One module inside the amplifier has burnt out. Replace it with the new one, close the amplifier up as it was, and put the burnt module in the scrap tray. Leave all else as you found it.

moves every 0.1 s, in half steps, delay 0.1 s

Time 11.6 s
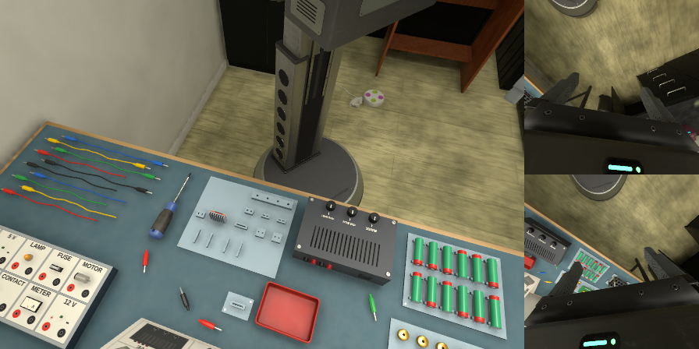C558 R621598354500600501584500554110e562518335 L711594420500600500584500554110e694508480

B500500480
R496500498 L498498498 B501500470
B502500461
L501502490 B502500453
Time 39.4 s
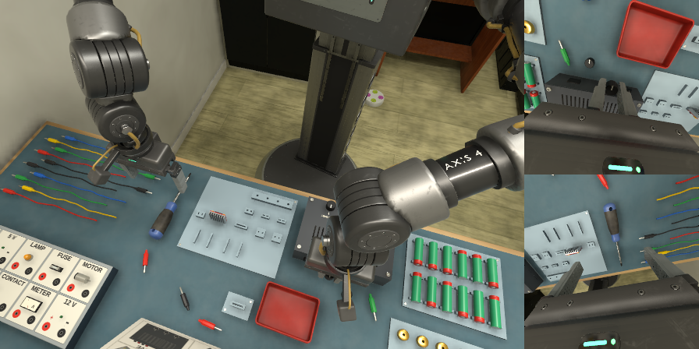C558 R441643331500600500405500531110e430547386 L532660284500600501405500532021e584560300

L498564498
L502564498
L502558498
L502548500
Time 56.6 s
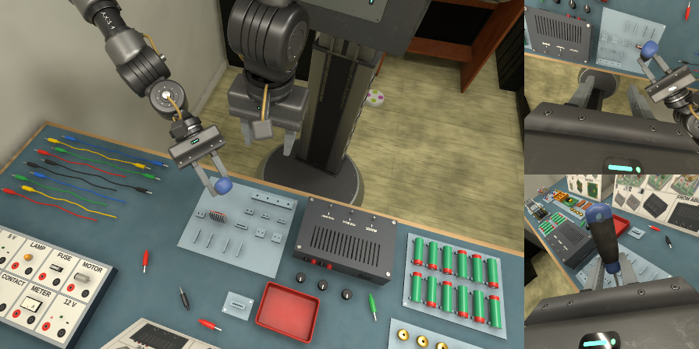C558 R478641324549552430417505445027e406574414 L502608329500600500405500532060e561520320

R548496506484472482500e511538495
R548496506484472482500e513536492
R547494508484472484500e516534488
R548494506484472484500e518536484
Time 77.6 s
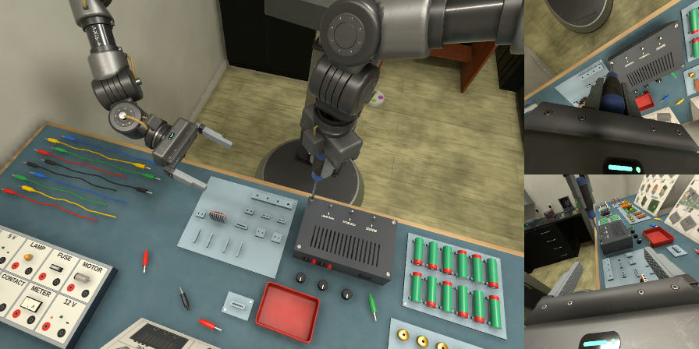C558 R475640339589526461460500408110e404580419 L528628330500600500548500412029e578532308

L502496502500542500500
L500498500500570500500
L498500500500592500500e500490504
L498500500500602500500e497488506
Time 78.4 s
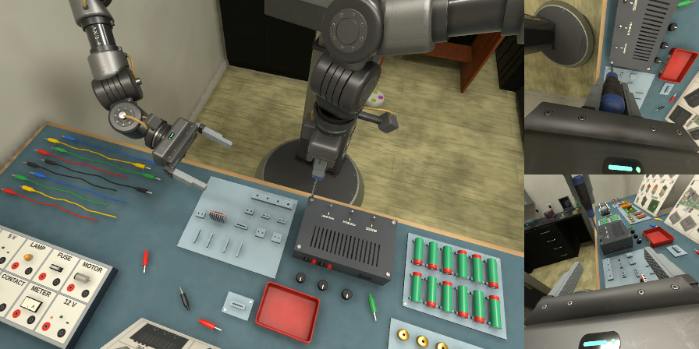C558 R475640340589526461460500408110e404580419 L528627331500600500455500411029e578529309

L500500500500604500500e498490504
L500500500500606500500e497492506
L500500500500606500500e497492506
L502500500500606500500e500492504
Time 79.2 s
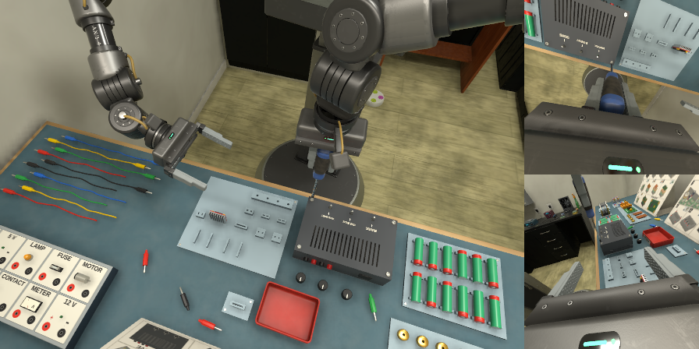C558 R475640339589526461460500408110e404580419 L528627331500600500406500535029e577525310

L500500500500606502500
L502500500500606500500
L502500500500606500500
L500498500500608500500e497490508
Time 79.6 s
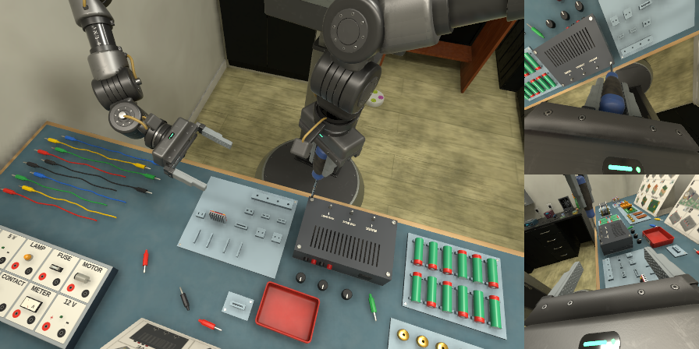C558 R475640340589526461460500408110e404580419 L528627331500600500452500587029e576524311

L498498500500606500500e495486507
L498498500500606500500e495488507
L500498500500606500500e497490506
L502500500500606500500e497492506
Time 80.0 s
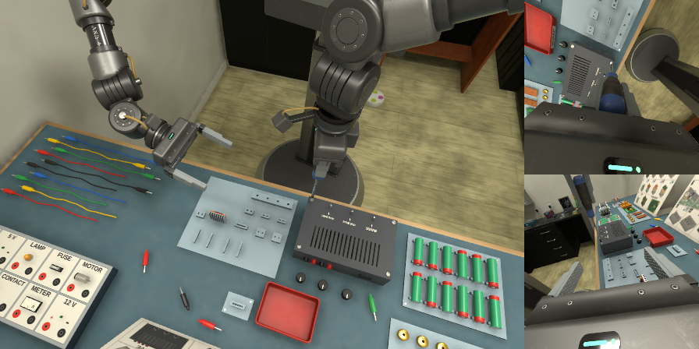C558 R475640339589526461460500408110e404580419 L528627330500600500523500597029e576522312

L502500500500602500500e497492506
L500500502500588500500e497494506
L500498500500564500500e498494504
L500498500500534500500
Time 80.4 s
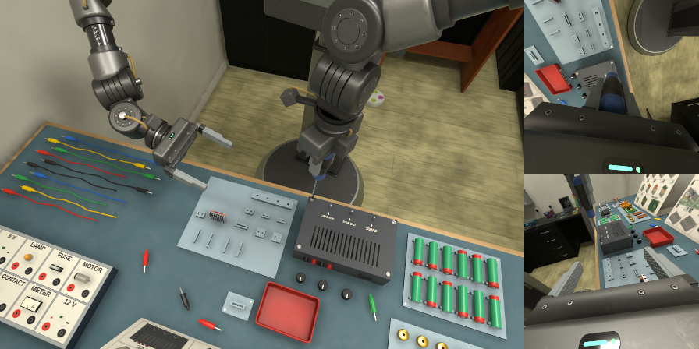C558 R475640339589526461460500408110e404580420 L528627330500600500575500567029e575521313

L502498500500514500500
hold
hold
hold
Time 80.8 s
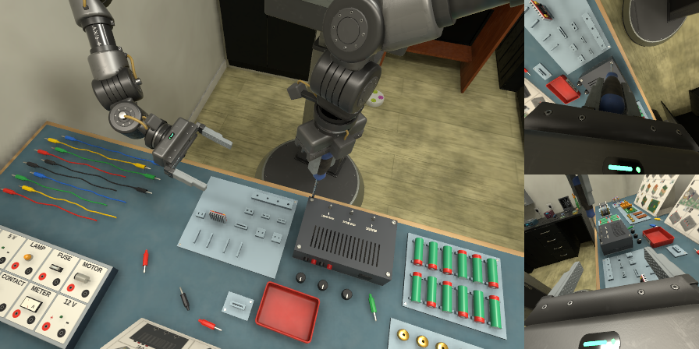C558 R475640339589526461460500408110e404580419 L528627331500600500588500548029e575520314

hold
hold
L500500500
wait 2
L500502500500512500500
L500506498500522500500
L500508498500520500500
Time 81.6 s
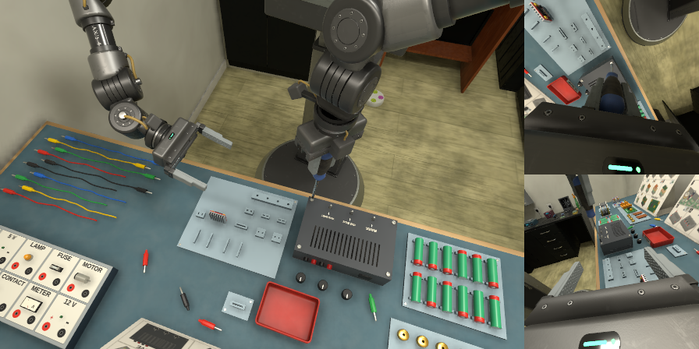C558 R475640339589526461460500408110e404580419 L528627330500600500590500544029e575520314

L500508498
L498506500
L500504500500496500500
L500502500500478500500
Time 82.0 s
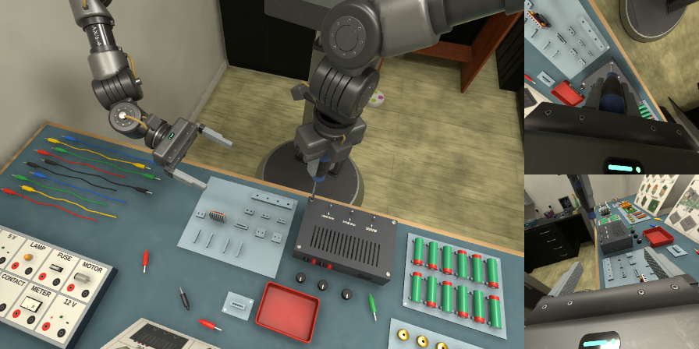C558 R475640339589526461460500408110e404580419 L528629330500600500592500539029e574521313

L500502500500456500500
L500500500500428500500
L502500502500406500500e502506496
L502500502500394500500e502506496
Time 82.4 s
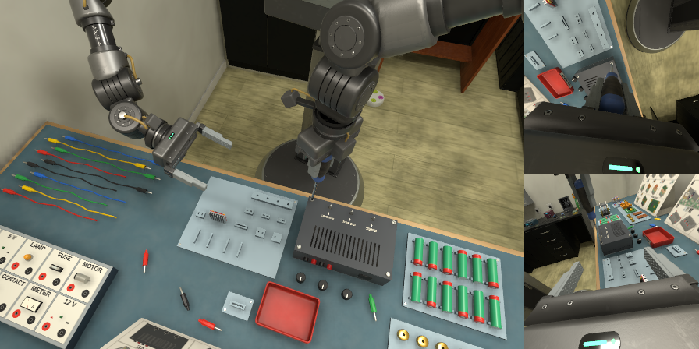C558 R475640340589526461460500408110e404580419 L528629330500600500573500568029e575522313

L502502502500392500500e502506496
L500502502500392500500e502510496
L500502502500392500500e503512494
L500502502502392500500e503512492
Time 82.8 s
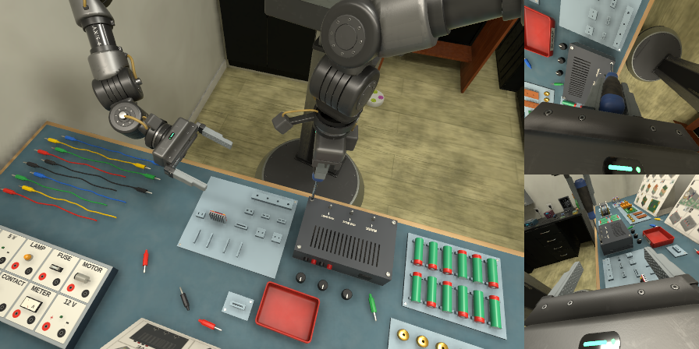C558 R475640340589526461460500408110e404580419 L528629330500600499508501600029e575523312

L500502502502392500500e505512493
L500502502502392500500e505512493
L500502502502392500500e505512493
L500504502502392502500e505512493
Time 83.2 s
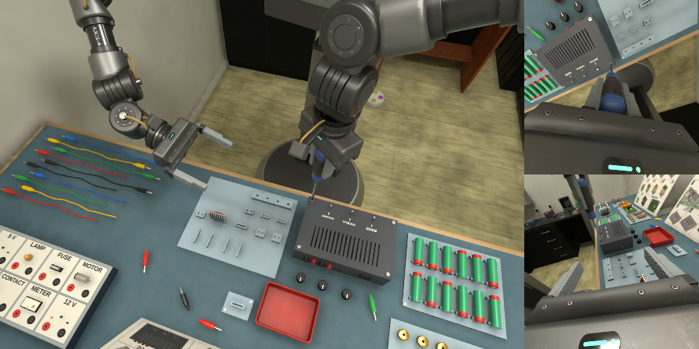C558 R475640339589526461460500408110e404580419 L528629330500600499439501579029e575525311

L500504502502392502500
L498504502502392502500
L498504500502392500500
L498504500502392502500e505512495
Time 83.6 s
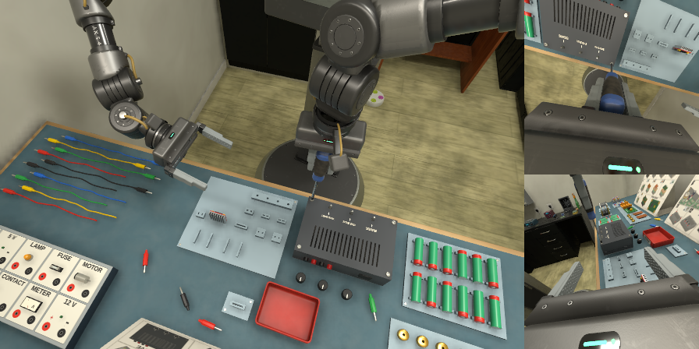C558 R475640340589526461460500408110e404580419 L528629330501600499401501517029e576527310

L498504500500390502500e505510495
L498504500500390502500e505512495
L498504500500390502500e505514493
L498504498500392502500e507512493
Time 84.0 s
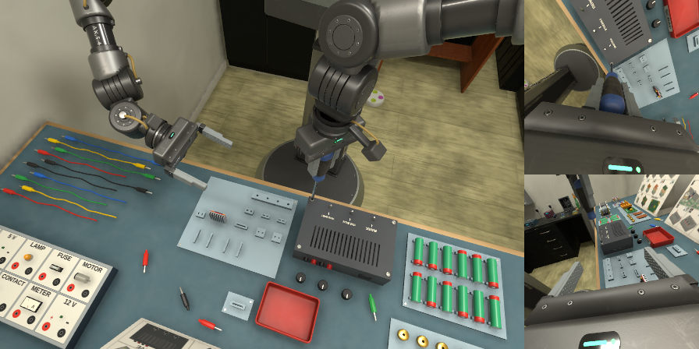C558 R475640340589526461460500408110e404580419 L528629330501600500416501446029e576529309

L498504498500392502500e505512495
L498504498500392502500e505512495
L498504498500392502500e505512495
L500504500500390502500e505512495
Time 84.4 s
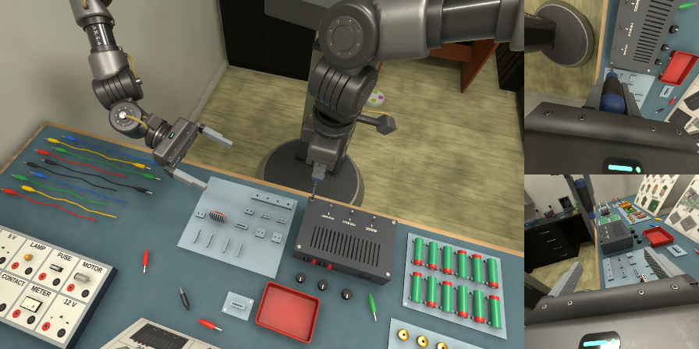C558 R475640340589526461460500408110e404580420 L528629330501600500465500406029e577531308

L500504500500394502500e503512494
L498504500500412502500e502510496
L498502500500434502500
L498498500500462502500
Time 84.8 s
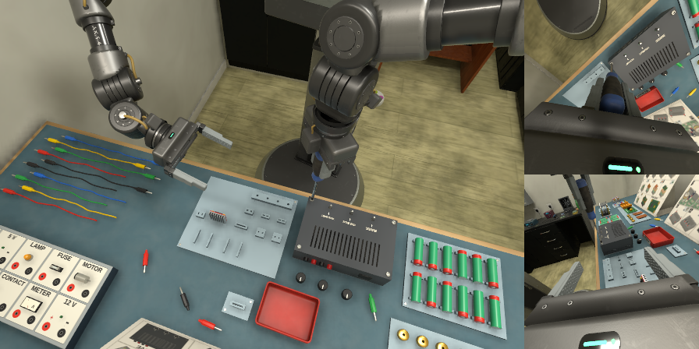C558 R475640340589526461460500408110e404580419 L528629331501600500538500408029e577532307

L498494498
L500490498
L500488500500504502500
L502494502500520500500
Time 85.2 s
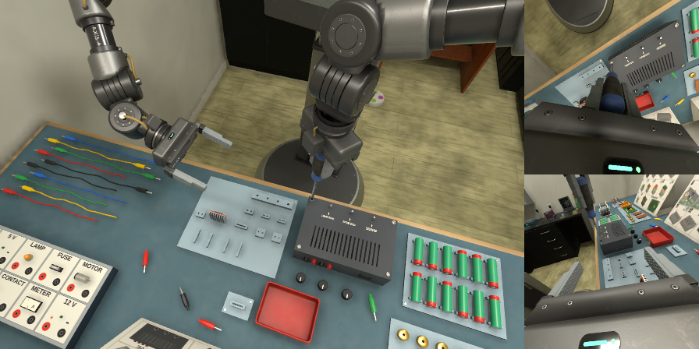C558 R475640339589526461460500408110e404580420 L528627330500600500548500412029e578532307

L500498502500542500500
L500500500500572500500
L500498500500594500500e495488505
L502498500500606500500e495486507
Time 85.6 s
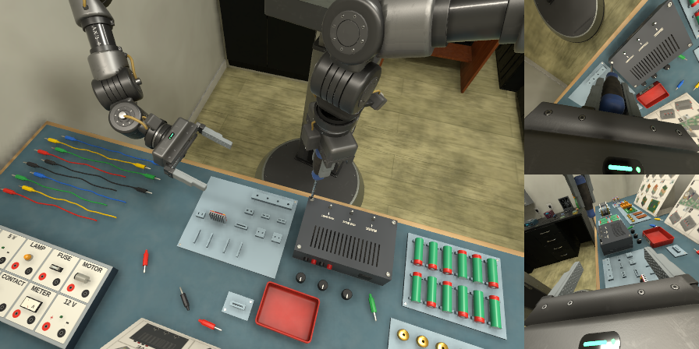C558 R475640339589526461460500408110e404580420 L528627330500600500515500401029e579532307

L500498502498608500500e495488505
L502500502498608500500e498492504
L500500500500608500500e498492504
L502500498500608500500e500492504
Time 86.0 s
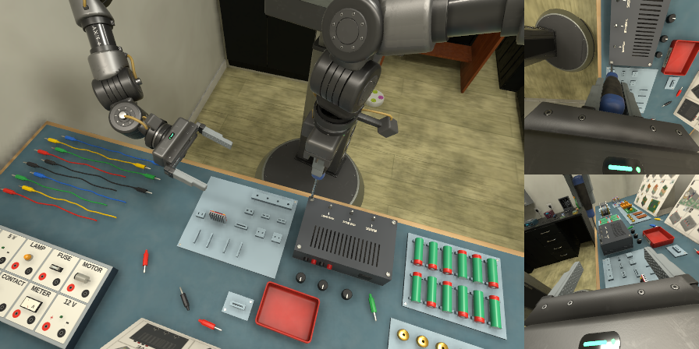C558 R475640340589526461460500408110e404580419 L528627331500600500445500417029e578529308

L502500498500608500500e500492504
L502498500500608500500e497490506
L500498502500608500500e497490506
L500500500500608500500e498492504
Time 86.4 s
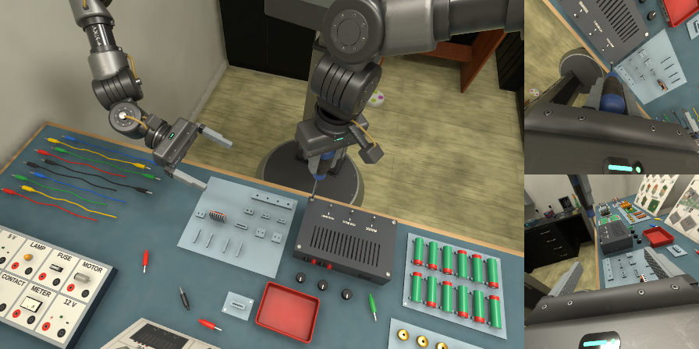C558 R475640339589526461460500408110e404580419 L528627330500600500403500475029e578528309

L500502500500608500500e498492504
L500500500500608500500e498492504
L500500500500608500500e498492504
L500500500500608500500e498490504
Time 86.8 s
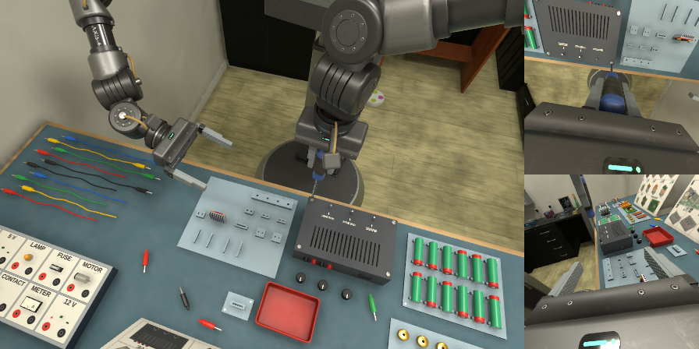C558 R475640339589526461460500408110e404580420 L528627330500600500408500539029e577526310

L498500500500608502500e497490506
L498498500500608502500
L500498500500608500500
L502498502500608500500
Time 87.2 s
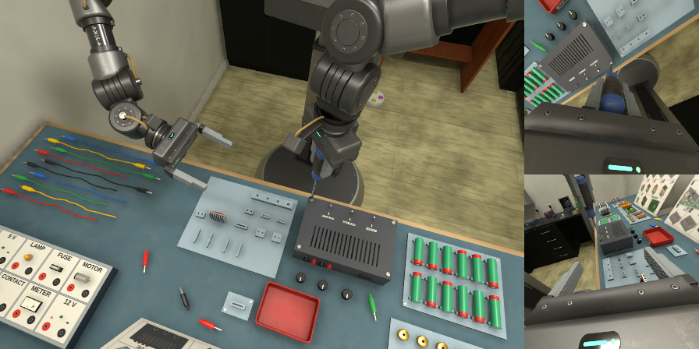C558 R475640340589526461460500408110e404580419 L528627330500600500467500595029e576524311

L500498502500608500500e495488507
L500498502500608500500e495486507
L500498500500608500500e495488507
L502500500500608500500e497492506
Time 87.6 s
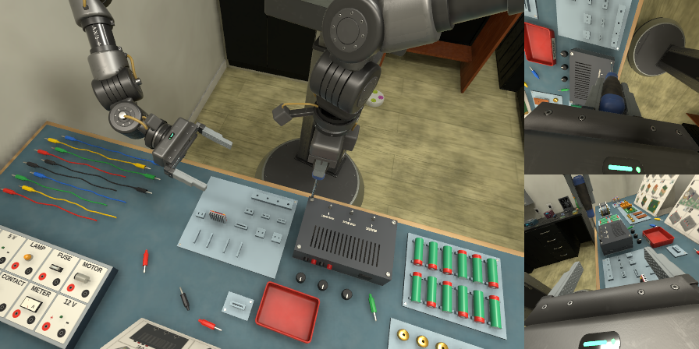C558 R475640339589526461460500408110e404580419 L528627331500600500539500592029e576522312

L502500500500606500500e497492506
L500498500500588500500e497492506
L500498500500566500500
L500498498500536500500
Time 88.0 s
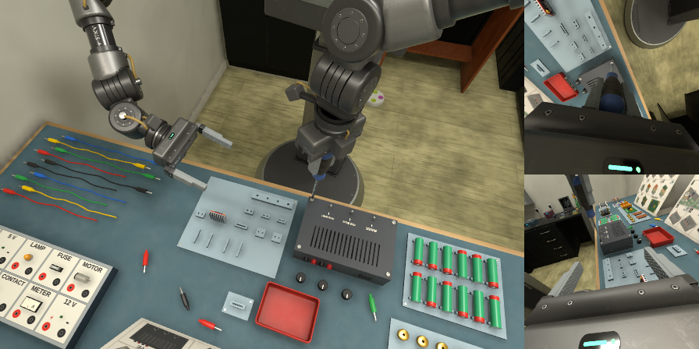C558 R475640339589526461460500408110e404580419 L528627331500600500585500553029e575521313

hold
hold
hold
L500502502
L500506502
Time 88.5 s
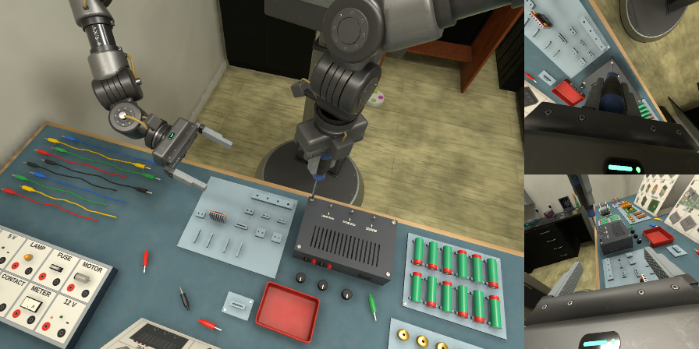C558 R475640339589526461460500408110e404580419 L528627330500600500592500539029e575520313

L500508502
L502506500
L500506500
L500504500500498500500
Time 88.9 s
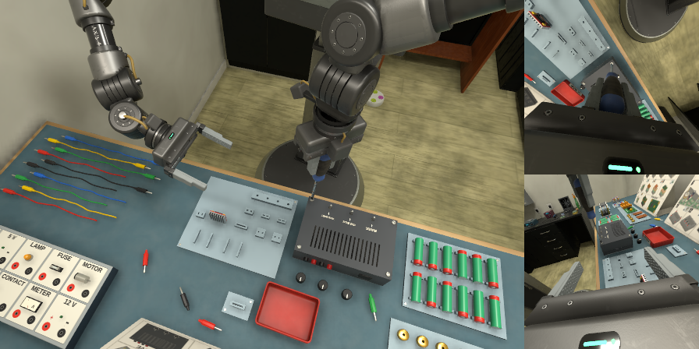C558 R475640339589526461460500408110e404580419 L528628330500600500592500539029e575521313

L500502500500480500500
L500502500500456500500
L500502500500428500500
L500502500500406500500e500508496
